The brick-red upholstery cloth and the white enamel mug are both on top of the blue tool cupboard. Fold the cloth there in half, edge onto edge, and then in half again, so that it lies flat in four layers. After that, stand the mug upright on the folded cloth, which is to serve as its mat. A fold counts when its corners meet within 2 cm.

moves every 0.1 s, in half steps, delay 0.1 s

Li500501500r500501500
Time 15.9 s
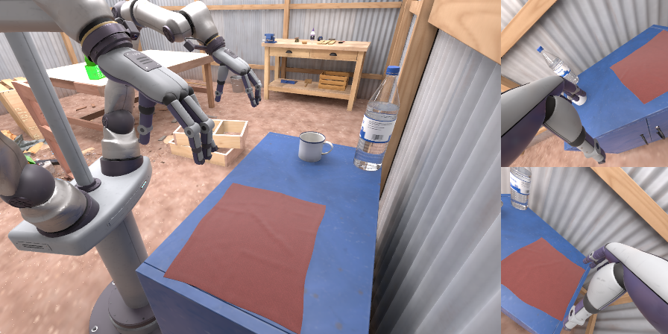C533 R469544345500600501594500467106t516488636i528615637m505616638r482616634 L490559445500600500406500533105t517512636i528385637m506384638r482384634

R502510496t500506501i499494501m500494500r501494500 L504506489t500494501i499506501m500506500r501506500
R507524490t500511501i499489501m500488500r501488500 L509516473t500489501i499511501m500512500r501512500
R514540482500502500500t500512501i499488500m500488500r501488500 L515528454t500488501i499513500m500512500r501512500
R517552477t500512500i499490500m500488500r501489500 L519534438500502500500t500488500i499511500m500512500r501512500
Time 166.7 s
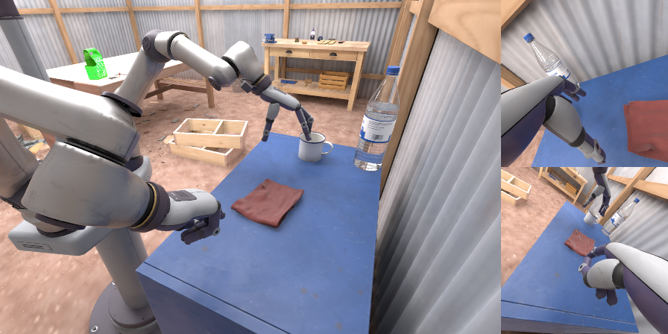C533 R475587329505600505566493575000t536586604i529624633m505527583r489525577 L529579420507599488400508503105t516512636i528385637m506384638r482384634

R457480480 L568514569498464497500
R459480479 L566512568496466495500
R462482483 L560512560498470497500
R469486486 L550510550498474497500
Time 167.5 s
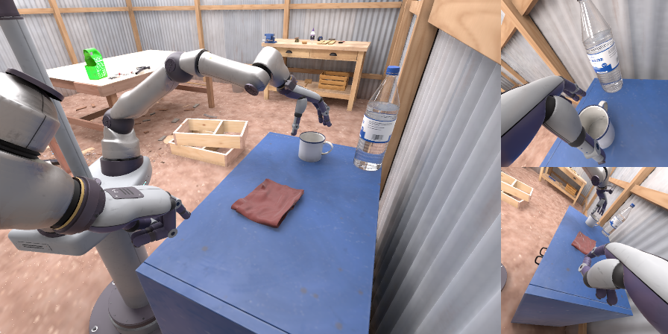C533 R460579322505600505567493574000t536586604i529624633m506527583r489525577 L552584445515598488408510462105t516512636i528385637m506384638r482384634

hold
hold
R516506511 L489500486502506503500
R533510523502500499500 L478498471504510505500
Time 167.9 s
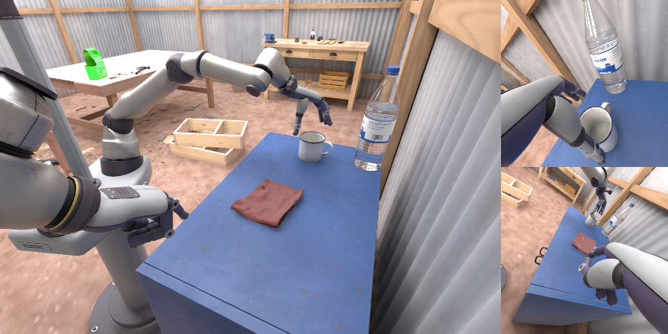C533 R460579322505600505567493574000t536586604i529624633m506527583r489525577 L553584445516598488408510461105t516512636i528385637m505384638r482384634

R548516534503500498500 L469498459506516505500
R557518542503500498500 L461498452508520507500
R567524549504500495500 L455498444509524508500
R570524552504500495500 L451498439508524511500
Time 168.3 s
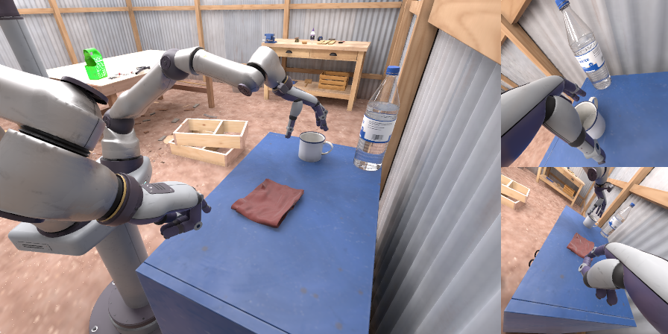C533 R471583330506600507567491573000t536586604i529624633m506527583r489525577 L545583436510599491404508474105t516512636i528385637m505384638r482384634

R571524551504500495500 L451498439508524511500
R573522553504500495500 L454502442510526510500
R573522553505500494500 L456508445510526510500
R573524553505500494500 L457514447508526511500
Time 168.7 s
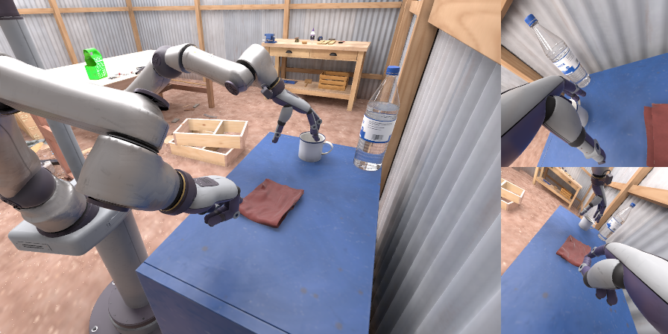C533 R486588342509599510567486573000t536586604i529624633m505527583r489525577 L535583423502600498400502493105t516512636i528385637m506384638r482384634

R573526553504500495500 L460522450508524511500
R571524554505500496500 L462528453507524510500
R573526553506500495500 L465534454508526511500
R571526551505500494500 L470532460510526510500
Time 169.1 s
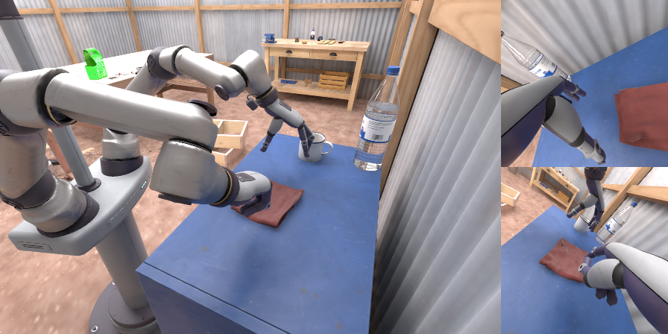C533 R502593354512598514566482573000t536586604i529624633m506527583r489525577 L526588412494600504401494512105t516512636i528385637m506384638r482384634

R570530552504500495500 L476534468509524508500
R564534552502500496500 L478536474507522510500
R555538543 L483542478505514506500
R545538536 L487546482
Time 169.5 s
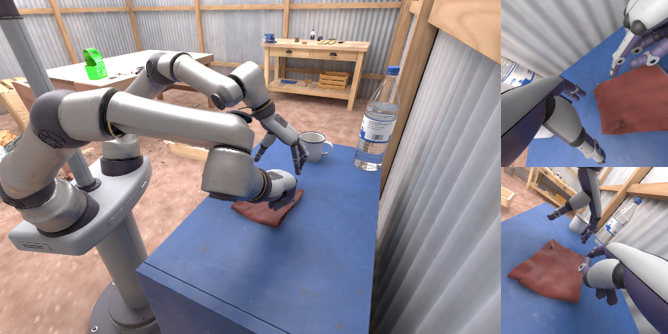C533 R517600365514598516565479573000t536586604i529624633m505527583r489525577 L521596406489599512405486528105t516512636i528385637m506384638r482384634

R535532529 L491542492
R523524520 L498534497
R513514510 L500520500
hold
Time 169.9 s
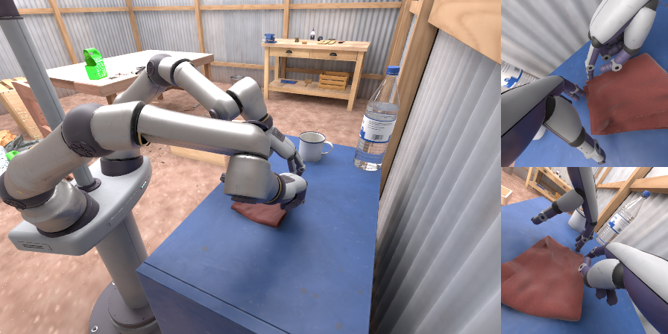C533 R523607371514598516565479573000t536586604i529624633m505527583r489525577 L519605404489599513405486529105t516512636i528385637m505384638r482384634

hold
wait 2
L500502500
L500504500
L500504500
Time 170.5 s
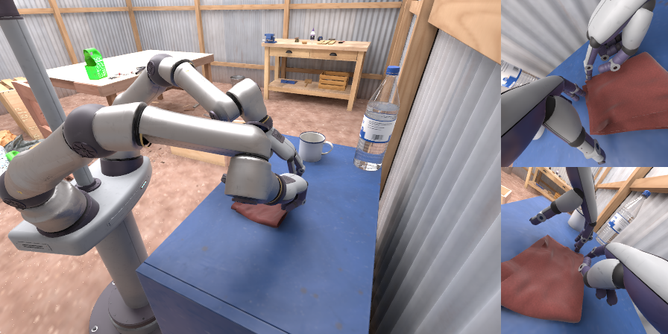C533 R524607371515598516565478572000t536586604i529624633m506527583r489525577 L519605404489599513405486529105t516512636i528385637m506384638r482384634

L500504500
L500506500
L500506500
L500504500
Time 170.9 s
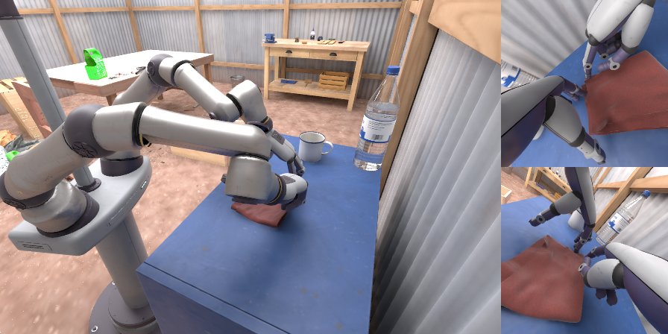C533 R524607371515598516565478572000t536586604i529624633m505527583r489525577 L519606404489599513405486529105t516512636i528385637m506384638r482384634

L500504500
L500504500
L500504500
hold
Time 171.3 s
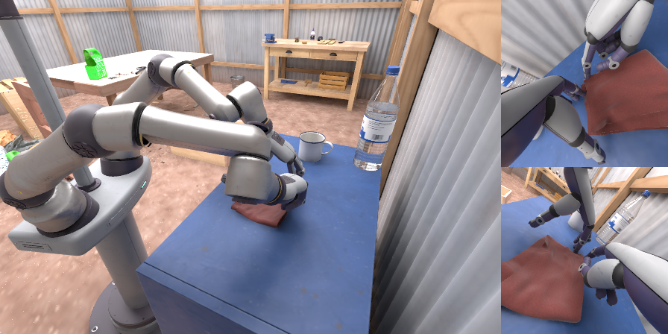C533 R524607371515598516565478572000t536586604i529624633m506527583r489525577 L519607404489599513405486529105t516512636i528385637m506384638r482384634

hold
L500500500
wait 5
R500508500 L500502500
R500518500
R500520500
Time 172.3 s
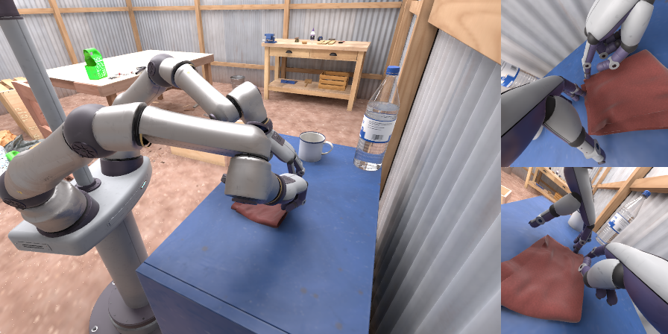C533 R524607371515598516565478572000t536586604i529624633m505527583r489525577 L519607404489599513405486529105t516512636i528385637m505384638r482384634

R500516500
R500510500
R501506502 L500502500
R504502505
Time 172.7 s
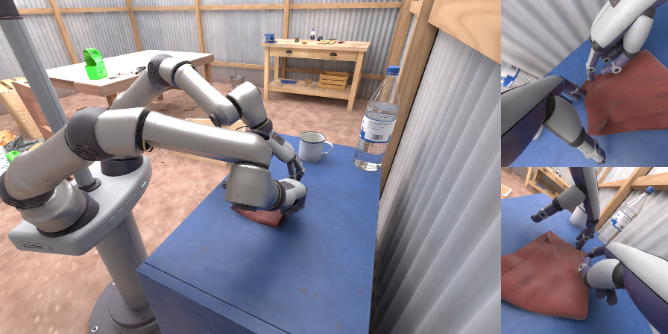C533 R524611371515598516565478572000t536586604i529624633m506527583r489525577 L519607404489599512405486529105t516512636i528385637m505384638r482384634

R505500506 Li500501500
R505498506
R504500505 Li500502500
R502500503 Li500503501
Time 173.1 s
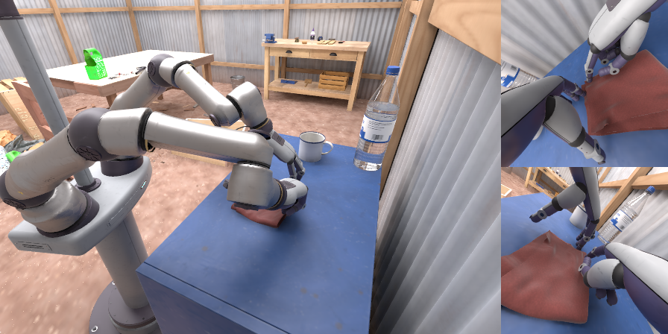C533 R525611372515598516565478572000t536586604i529624633m506527583r489525577 L519607404489599512405486529105t516512636i528385637m505384638r482384634

Li500504501
Li499505501
Li499506502
Li499506502
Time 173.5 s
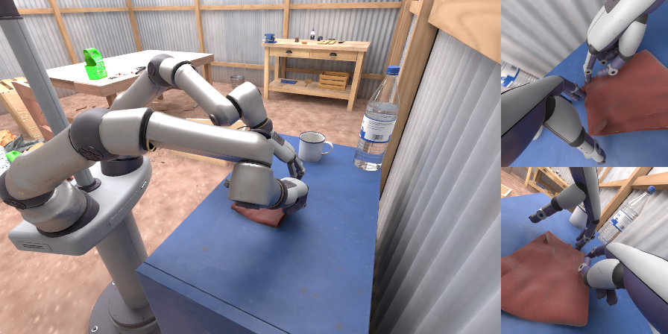C533 R525611372515598516565478572000t536586604i529624633m505527583r489525577 L519607404489599512405486529105t516512636i528389638m506384638r482384634

Li499506502
Li499506501
hold
Li500503500
hold
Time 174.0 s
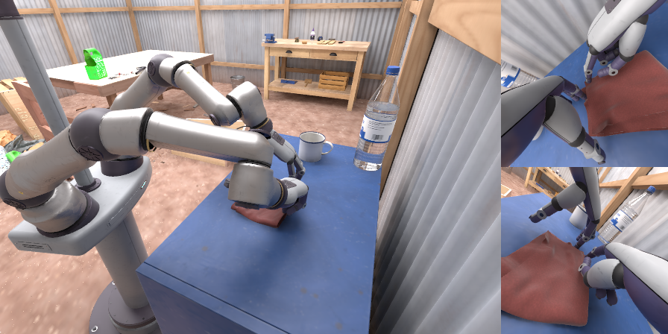C533 R525611372515598516565478572000t536586604i529624633m505527583r489525577 L519607404490599512405486529105t516512636i527395639m505384638r482384634

hold
Li500503501
L500502497i500504501
L502502496i500503501
L504502495
hold
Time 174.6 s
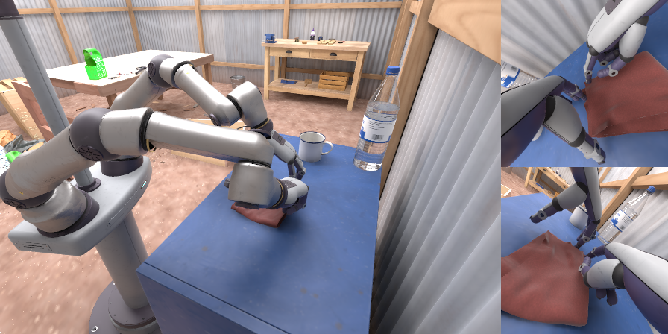C533 R525611372515598516565478572000t536586604i529624633m505527583r489525577 L520607403489599512405486529105t516512636i527397640m505384638r482384634

Li500499500
Li500498499
Li500498499
Li501493499
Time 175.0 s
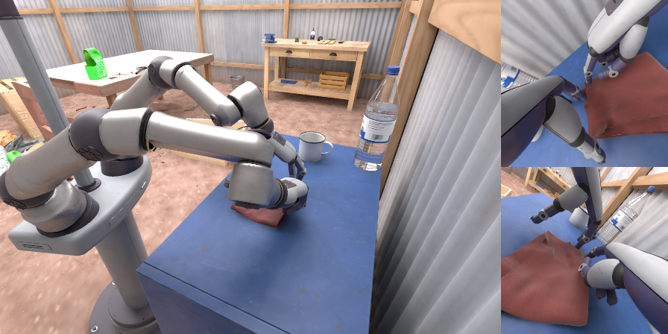C533 R525611372515598516565478572000t536586604i529624633m505527583r489525577 L520607403489599512405486529105t516512636i527397640m505384638r482384634

Li501492499
Li501492498
Li501490497
hold
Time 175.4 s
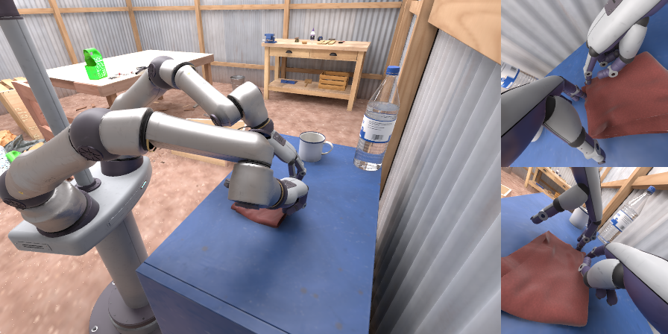C533 R525611372515598516565478572000t536586604i529624633m505527583r489525577 L520607403489599512405486529105t516512636i528389639m506384638r482384634

hold
hold
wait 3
R499492498
R500484497
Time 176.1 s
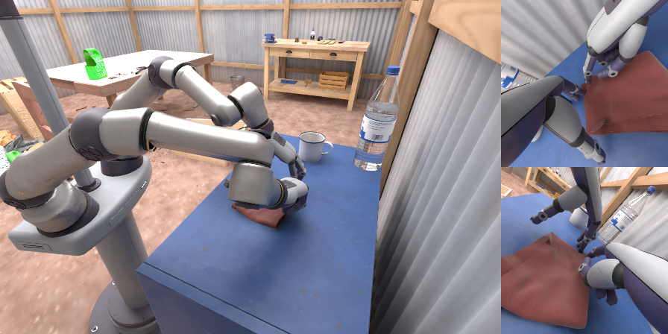C533 R525611372515598516565478572000t536586604i529624633m506527583r489525577 L520607403489599513405486529105t516512636i529382636m506384638r482384634

R502476493
R504472492
R502482496
R502494499
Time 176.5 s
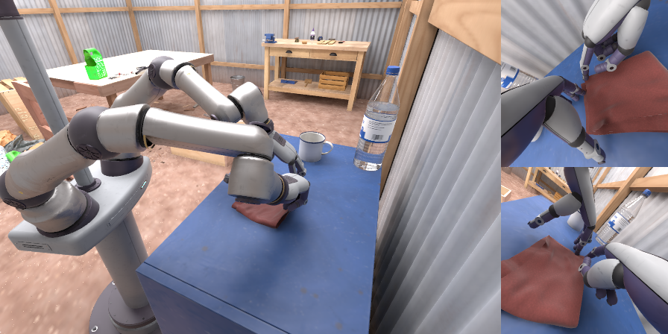C533 R525606371515598516565478572000t536586604i529624633m505527583r489525577 L520607403489599513405486529105t516512636i529382636m506384638r482384634

hold
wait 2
R496504501
R494506502
R492506503
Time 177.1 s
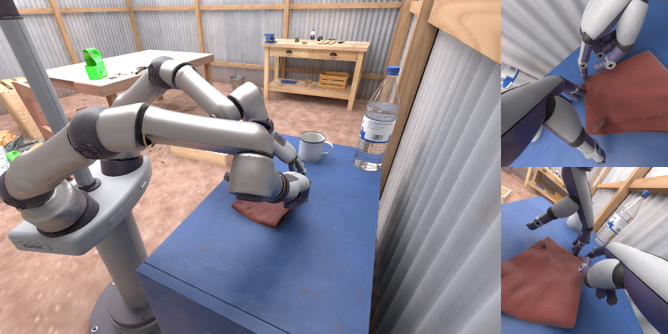C533 R525606371515598516565478572000t536586604i529624633m506527583r489525577 L520607403489599513405486529105t516512636i529382636m506384638r482384634

R492508503
R491508502
R491508502
R491508502
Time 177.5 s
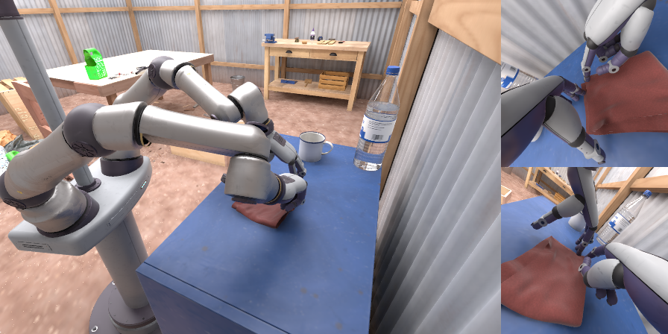C533 R523607372515598516565478572000t536586604i529624633m506527583r489525577 L520607403489599513405486529105t516512636i529382636m506384638r482384634

R491508502
R493508500
R498510501
R500512500
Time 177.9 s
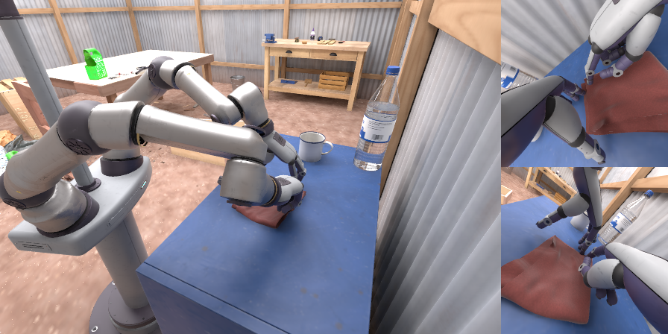C533 R521609372515598516565478572000t536586604i529624633m506527583r489525577 L520607403489599513405486529105t516512636i529382636m506384638r482384634

R500510500
R500508500
R500506500
R500506500
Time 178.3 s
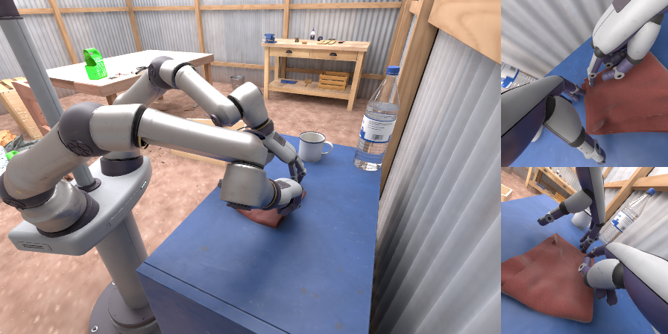C533 R522611372515598516565478572000t536586604i529624633m506527583r489525577 L520607403489599513405486529105t516512636i529382636m505384638r482384634

hold
R500504500
R500504500
hold
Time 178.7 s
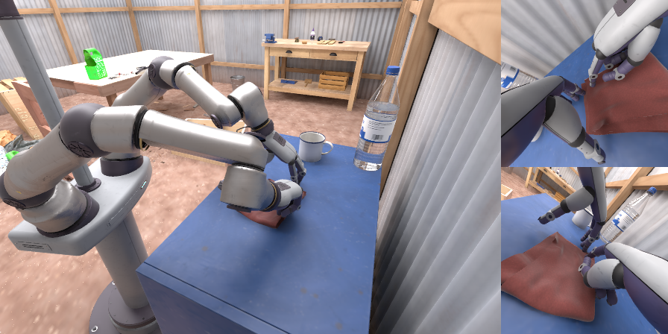C533 R522612372515598516565478572000t536586604i529624633m506527583r489525577 L520607403489599513405486529105t516512636i529382636m505384638r482384634

R500502500
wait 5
L500502500
R501500502
R501500504
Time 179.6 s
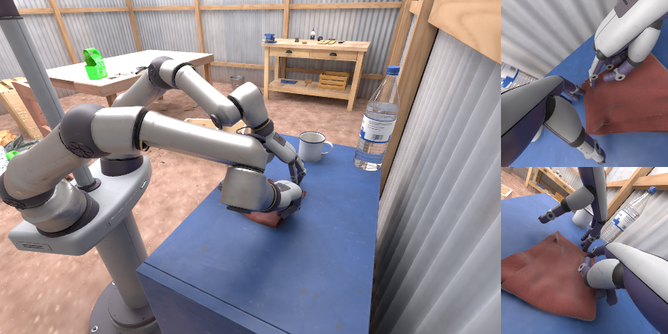C533 R522613372515598516565478572000t536586604i529624632m505527583r489525577 L520607403489599513405486529105t516512636i529382636m506384638r482384634

R502502506 L500502500
R502500506i500500501
R502500506
R500500507
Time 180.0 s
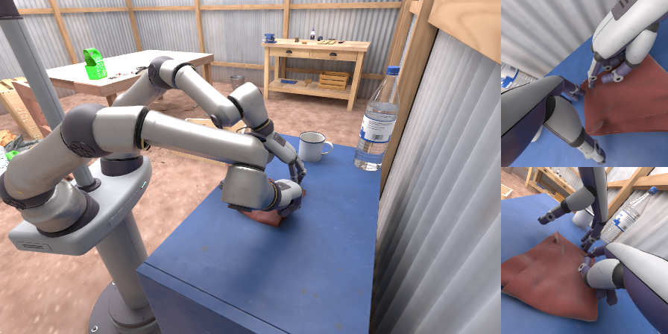C533 R522613373515598516565478572000t536586604i529625633m506527583r489525577 L520607403489599513405486529105t516512636i529382636m505384638r482384634

R502502506i500502499
hold
Ri500502498
Ri500501499
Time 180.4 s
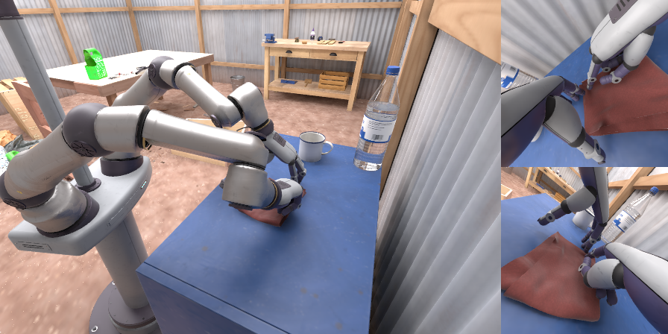C533 R522613374515598516565478572000t536586604i530626632m505527583r489525577 L520607403489599512405486529105t516512636i529382636m505384638r482384634

Ri500498500
hold
R500494500i500497501
R500488500
R499476498 L501496502
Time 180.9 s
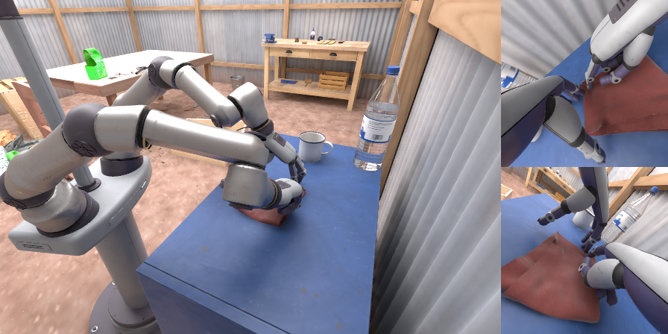C533 R522612374515598516565478572000t536586604i529625632m506527583r489525577 L520607403489599512405486529105t516512636i529382636m506384638r482384634

R496464495i500501500 L501490504
R484448485i500501500 L502480506
R468438474 L505466506
R450446457497500502500 L508448514500498500500
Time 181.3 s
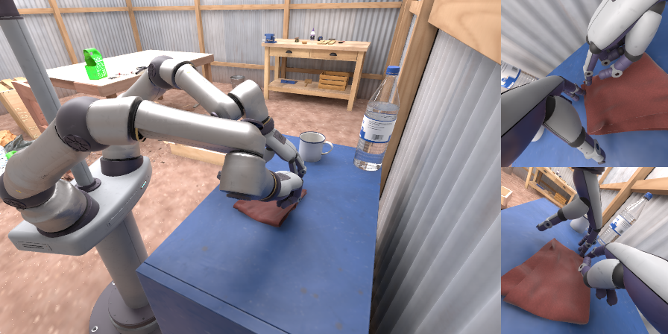C533 R521605373515598516565478572000t536586604i529624633m506527583r489525577 L520605404489599513405486529105t516512636i529382636m506384638r482384634

R433464445496500505500 L513436523499496498500
R426472438496500505500 L519438531495486494500
R424472437496500505500 L519446536491476492500
R426474438495500506500 L523452543490472490500
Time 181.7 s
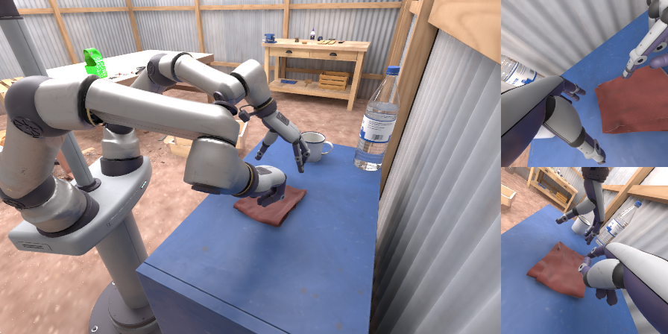C533 R507595361513598514566481573000t536586604i529624633m506527583r489525577 L523593408491599510404488524105t516512636i529382636m505384638r482384634

R423474438 L528456547489470488500
R423474438495500504500 L535466553489470488500
R424474437495500506500 L542476556489470488500
R426474438495498506500 L551488561490470487500
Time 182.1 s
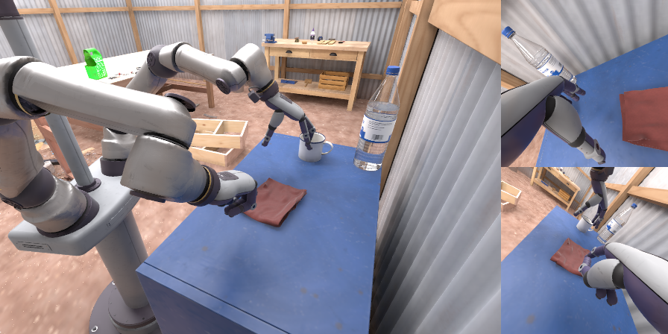C533 R491590348511599511567485573000t536586604i529624633m505527583r489525577 L529583418497600500400497503105t516512636i529382636m506384638r482384634

R424474437496498505500 L558498567490470487500
R426474438496500505500 L560504570490470490500
R427474440496500505500 L559504568490470490500
R435476447496500505500 L552504559492474489500
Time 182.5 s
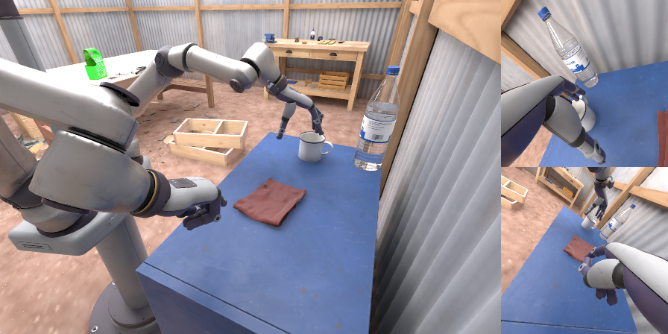C533 R474584334507599508567489574000t536586604i529624633m506527583r489525577 L541582432506600493402505480105t516512636i529382636m506384638r482384634

R445480454496500505500 L545504549493480490500
R457486463 L537502539494484492500
R468490474497500502500 L527500529495486494500
R482494486 L515502516
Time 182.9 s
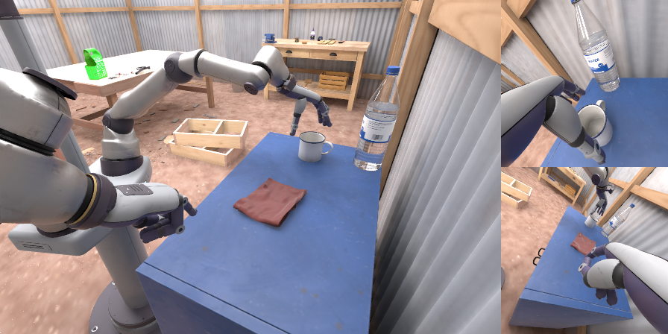C533 R462580324505600505567493574000t536586604i529624633m505527583r489525577 L551583443514598489407509464105t516512636i529382636m506384638r482384634

hold
R500500497
hold
R504502502
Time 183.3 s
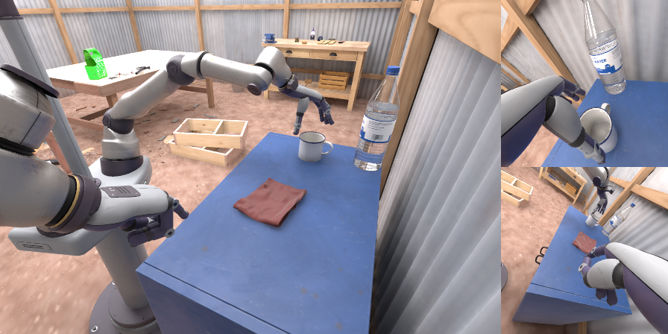C533 R460579322505600504567494574000t536586604i529624633m506527583r489525577 L553583445516598488409510461105t516512636i529382636m505384638r482384634

R517506512 L500506500
R534510525502500499500 L500516500
R552514536503500498500 L502524499
R563518543503502498500 L502530499
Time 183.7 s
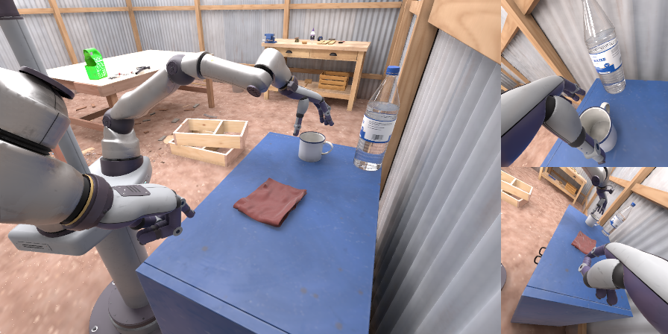C533 R463580324505600505567493574000t536586604i529624633m506527583r489525577 L553585445516598488408510461105t516512636i529382636m505384638r482384634

R572522548502502496500 L502534499
R577522555502500496500 L500536500
R579524555505502496500 L500538500
R579524555504502495500 L500538500
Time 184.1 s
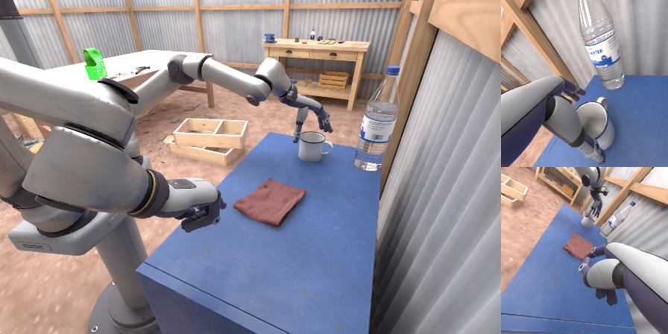C533 R478584335506600507567491573000t536586604i529624633m505527583r489525577 L554591445516598488408510461105t516512636i529382636m505384638r482384634

R578524554 L500532500
R579522555502502496500 L498526501
R579524555505502496500 L500522500
R578524554504502495500 L500516500
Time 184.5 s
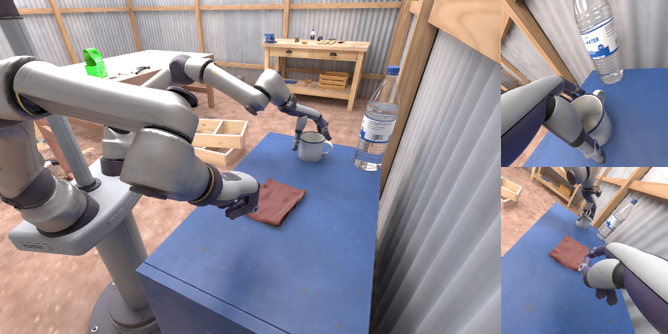C533 R496589347508599509568488572000t536586604i529624633m505527583r489525577 L553599445516598488408510461105t516512636i529382636m506384638r482384634

R578524554504502495500
R578524556504500495500 L500502500
R577528555504500495500
R575530553504502495500
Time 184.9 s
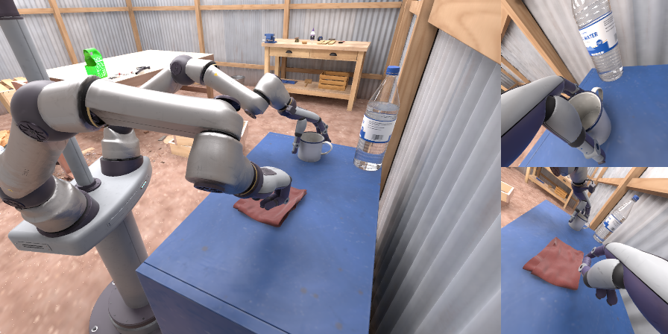C533 R513595359511599511568484571000t536586604i529624633m506527583r489525577 L553601445516598488408510461105t516512636i529381636m505384638r482384634

R563534547 L500500500
R549536541
R536532531
R523526520
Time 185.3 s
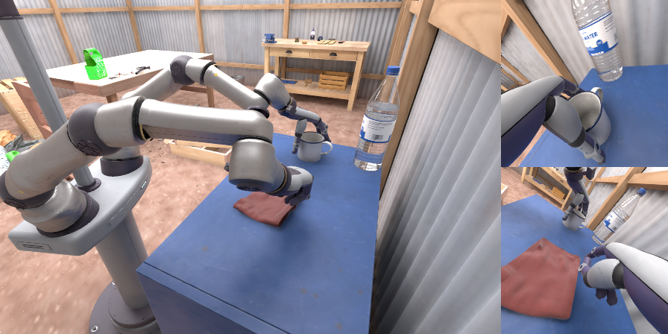C533 R526602370513598513568482571000t536586604i529624633m505527583r489525577 L553601445516598488408510461105t516512636i529381636m505384638r482384634

R513514510
hold
R500500500
hold
